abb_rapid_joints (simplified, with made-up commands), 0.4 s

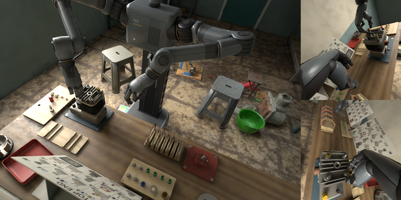R joints 107 69 -110 112 104 -41 5, 569 -139 202, -13 -17 -98, 62 76 -21, 21, tips 17 28 123, 25 65 125, 6 65 125, -13 40 67. L joints 76 90 -76 138 72 -47 40, 505 144 243, 0 0 -100, -83 56 0, 47, tips 17 -15 124, 26 -78 125, 6 -78 125, -13 -40 66. Torso joints 686. Base. Camera 1014 399 832, -65 -24 -72, -43 90 9
T_ROB_R: MoveAbsJ [106.9,68.9,-110.1,111.7,104.3,-41.0,5.3], v10, fine, tool0;
T_ROB_R: g_MoveTo 20.7;
T_ROB_R: Set_thumb [16.7,28.0,123.3];
T_ROB_R: Set_index [25.2,65.2,124.7];
T_ROB_R: Set_middle [5.6,65.3,124.6];
T_ROB_R: Set_ring [-13.1,40.3,66.6];
T_ROB_L: MoveAbsJ [75.7,90.5,-76.0,137.7,71.7,-46.8,40.3], v10, fine, tool0;
T_ROB_L: g_MoveTo 47.2;
T_ROB_L: Set_thumb [16.5,-14.7,123.6];
T_ROB_L: Set_index [26.4,-78.5,124.9];
T_ROB_L: Set_middle [5.6,-78.4,124.8];
T_ROB_L: Set_ring [-13.1,-40.1,66.2];
Set_torso [685.8];
Set_base [0.0,0.0,0.0];

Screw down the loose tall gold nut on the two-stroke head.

T_ROB_R: MoveAbsJ [95.4,63.3,-93.4,96.5,125.8,-61.9,-56.8], v200, fine, tool0;
T_ROB_R: g_MoveTo 21.0;
T_ROB_R: Set_thumb [16.3,27.3,123.2];
T_ROB_R: Set_index [24.7,65.3,124.6];
T_ROB_R: Set_middle [5.6,65.4,124.5];
T_ROB_R: Set_ring [-13.2,40.6,66.9];
T_ROB_L: MoveAbsJ [75.6,90.5,-76.1,137.7,71.6,-46.8,40.3], v10, fine, tool0;
T_ROB_L: g_MoveTo 47.4;
T_ROB_L: Set_thumb [16.4,-14.9,123.6];
T_ROB_L: Set_index [26.3,-79.2,125.0];
T_ROB_L: Set_middle [5.6,-78.7,124.8];
T_ROB_L: Set_ring [-13.4,-40.0,65.5];
